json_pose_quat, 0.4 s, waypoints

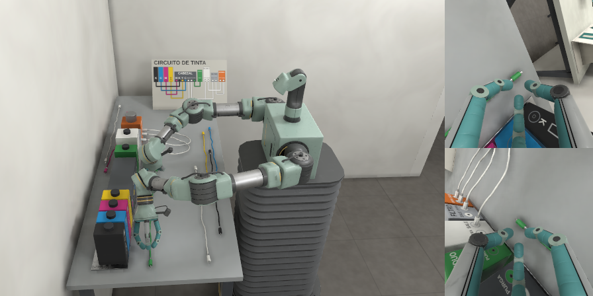R 593 -173 62, -2 -64 -77, 2 77 -64, 23, tips 0 -19 147, 17 10 147, -17 10 146. L 595 315 63, -6 64 -76, -7 76 64, 24, tips 0 20 146, 17 -10 146, -17 -10 147. Base. Camera 475 1329 1181, -11 -82 -56, -99 10 4
{"right": {"position": [0.593, -0.173, 0.062], "rotation": [0.004, -0.013, -0.940, 0.341], "gripper": 0.023, "thumb": [0.000, -0.019, 0.147], "index": [0.017, 0.010, 0.147], "middle": [-0.017, 0.010, 0.146]}, "left": {"position": [0.595, 0.315, 0.063], "rotation": [0.016, 0.045, -0.938, -0.343], "gripper": 0.024, "thumb": [0.000, 0.020, 0.146], "index": [0.017, -0.010, 0.146], "middle": [-0.017, -0.010, 0.147]}, "base": [0.000, 0.000, 0.000]}

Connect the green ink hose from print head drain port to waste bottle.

{"right": {"position": [0.591, -0.191, 0.016], "thumb": [0.000, -0.020, 0.147]}, "left": {"position": [0.593, 0.329, 0.015], "rotation": [0.012, 0.031, -0.939, -0.342], "gripper": 0.023}}
